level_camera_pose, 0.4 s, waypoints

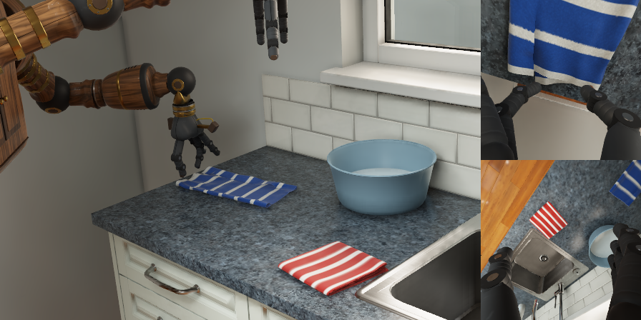R 41 272 1404, 0 100 0, 3 0 100, 126, tips 0 -75 145, 23 74 147, 0 74 147, -23 74 147. L -187 679 1880, 0 100 -1, -51 -1 -86, 51, tips 0 36 145, 23 -100 131, 0 -34 147, -23 -101 131. Camera 718, -3 34 94, 100 8 0
R510568601500600500503500600126t500500500i500500500m500500500r500500500 L453670720500600499449499414051t500500500i500500500m500500500r500500500

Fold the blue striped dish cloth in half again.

R511568601 L453671720500600499449499414052i500497497r500497497
